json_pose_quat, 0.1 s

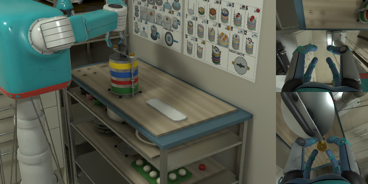R 490 80 224, 0 0 -100, -24 97 0, 38, tips 0 -26 123, 25 0 123, 0 25 123, -25 0 123. L 365 327 300, 1 0 -100, 65 -76 0, 38, tips 0 26 123, 26 0 123, 0 -26 123, -25 0 123. Base. Camera -493 -1446 750, 54 74 -39, 80 -60 -2
{"right": {"position": [0.490, 0.080, 0.224], "rotation": [0.002, -0.119, 0.993, -0.002], "gripper": 0.038, "thumb": [0.000, -0.026, 0.123], "index": [0.025, 0.000, 0.123], "middle": [0.000, 0.025, 0.123], "ring": [-0.025, 0.000, 0.123]}, "left": {"position": [0.365, 0.327, 0.300], "rotation": [0.000, -0.939, -0.344, -0.003], "gripper": 0.038, "thumb": [0.000, 0.026, 0.123], "index": [0.026, 0.000, 0.123], "middle": [0.000, -0.026, 0.123], "ring": [-0.025, 0.000, 0.123]}, "base": [0.000, 0.000, 0.000]}

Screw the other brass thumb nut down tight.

{"right": {"position": [0.491, 0.080, 0.223], "index": [0.026, 0.000, 0.123], "middle": [0.000, 0.026, 0.123]}, "left": {"thumb": [0.000, 0.025, 0.123], "index": [0.025, 0.000, 0.123]}}
